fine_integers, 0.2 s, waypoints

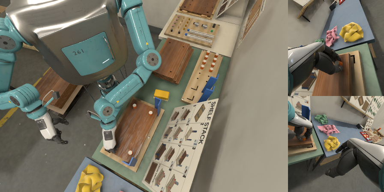R 375 -252 180, 2 18 -98, 95 -31 -3, 47, tips 15 4 124, 15 89 126, 6 44 74. L 496 -98 82, 0 0 -100, -93 37 0, 14, tips 15 -30 125, 24 -60 126, 6 -59 127. Base. Camera 687 21 808, -42 16 -89, 47 88 -6
37545,-25230,17984,-24332,-17636,-1860,4689,1492,434,12407,1515,8890,12579,587,4356,7441,49647,-9828,8224,-17623,25956,12,1421,1550,-3026,12464,2400,-5958,12564,638,-5936,12671,0,0,0

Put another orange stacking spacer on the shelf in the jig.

37560,-25219,17980,-24332,-17636,-1856,4671,1503,438,12452,1507,8823,12548,590,4359,7365,49694,-9788,8176,-17622,25956,11,1744,1548,-2835,12463,2399,-6153,12564,637,-6046,12623,15,-8,-2
